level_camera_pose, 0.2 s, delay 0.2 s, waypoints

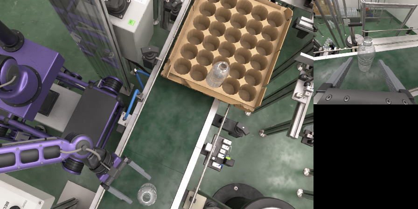R -57 901 -72, 62 61 -50, -63 0 -78, 80. Camera 1048, 0 98 21, 100 0 0
R486725232562561450437500422080

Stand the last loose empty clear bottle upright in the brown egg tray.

R495733225562560450437500422080
